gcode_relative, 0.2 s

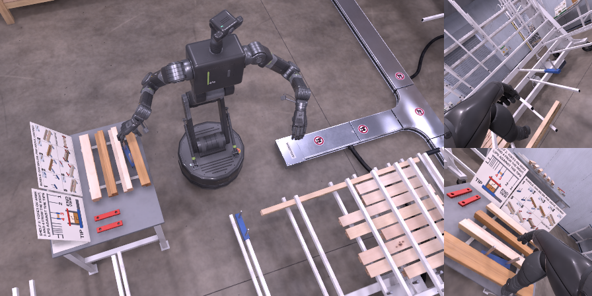R 119 -544 236, 1 0 -100, 4 -100 0, 96, tips 15 -10 124, 24 104 125, 6 105 126, -10 40 66, -22 39 59. L 432 313 350, 31 -14 -94, -84 42 -34, 60, tips 15 -9 124, 21 -84 125, 4 -84 125, -12 -85 122, -27 -87 109. Base. Camera 1232 -484 2116, -42 20 -89, 33 94 5

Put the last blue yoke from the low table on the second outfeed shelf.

T1 G91 G1 X0.5 Y-1.5 Z-34.2 A0.0 B0.0 C0.0 S89.3
T1 M100 (thumb) 0.0 2.5 -0.8
T1 M100 (index) 0.0 -3.5 0.0
T1 M100 (middle) 0.0 -2.6 0.0
T2 G91 G1 X0.0 Y0.0 Z0.0 A0.0 B0.0 C0.0 S59.4
